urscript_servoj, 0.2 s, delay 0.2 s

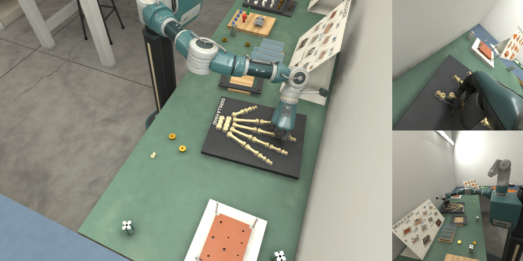R joints 90 20 -101 54 60 -89 107, 719 -201 36, 2 0 -100, 34 -94 1, 0, tips 18 36 105, 19 53 108, 7 45 63, -10 42 56, -22 42 51. Torso joints 649. Base. Camera 845 -866 877, -38 47 -80, 79 62 -1
servoj([1.5628, 0.3504, -1.7699, 0.9423, 1.0438, -1.5590, 1.8710])
rq_move(255)
set_thumb([0.018, 0.036, 0.105])
set_index([0.019, 0.053, 0.108])
set_middle([0.007, 0.045, 0.063])
set_ring([-0.010, 0.042, 0.056])
set_little([-0.022, 0.042, 0.051])
set_torso([0.649])
set_base([0.000, 0.000, 0.0000])

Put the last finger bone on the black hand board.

servoj([1.5648, 0.3745, -1.7699, 1.0018, 1.0260, -1.5559, 1.9204])
set_thumb([0.019, 0.041, 0.103])
set_index([0.020, 0.047, 0.105])
set_ring([-0.011, 0.042, 0.056])
set_little([-0.021, 0.041, 0.051])
set_base([0.000, 0.000, 0.0002])
